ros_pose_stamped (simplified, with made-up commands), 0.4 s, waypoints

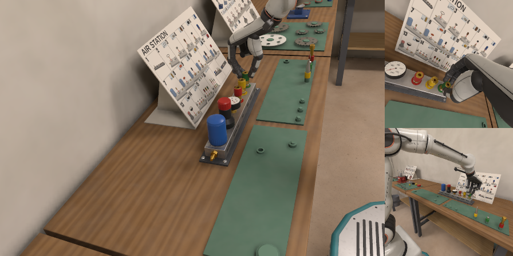R 664 -170 89, 0 1 -100, 98 -21 0, 15, tips 21 48 176, 34 84 178, 9 85 177, -14 58 81, -31 59 74. Base. Camera 396 801 598, 38 -72 -58, -92 -37 -13
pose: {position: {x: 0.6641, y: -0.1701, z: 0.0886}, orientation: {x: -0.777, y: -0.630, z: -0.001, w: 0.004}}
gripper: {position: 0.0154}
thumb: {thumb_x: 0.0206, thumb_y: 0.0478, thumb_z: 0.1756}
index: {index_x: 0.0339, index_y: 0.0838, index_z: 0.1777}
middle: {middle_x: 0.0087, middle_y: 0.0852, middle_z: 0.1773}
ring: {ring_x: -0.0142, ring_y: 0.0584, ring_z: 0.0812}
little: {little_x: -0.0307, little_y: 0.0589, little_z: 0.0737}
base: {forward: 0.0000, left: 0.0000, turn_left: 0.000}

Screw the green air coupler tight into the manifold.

pose: {position: {x: 0.6647, y: -0.1691, z: 0.0888}, orientation: {x: -0.894, y: -0.449, z: 0.002, w: 0.001}}
gripper: {position: 0.0007}
thumb: {thumb_x: 0.0237, thumb_y: 0.0659, thumb_z: 0.1696}
index: {index_x: 0.0320, index_y: 0.0740, index_z: 0.1741}
middle: {middle_x: 0.0083, middle_y: 0.0763, middle_z: 0.1733}
ring: {ring_x: -0.0142, ring_y: 0.0602, ring_z: 0.0798}
little: {little_x: -0.0304, little_y: 0.0591, little_z: 0.0728}
base: {forward: -0.0002, left: -0.0002, turn_left: 0.000}
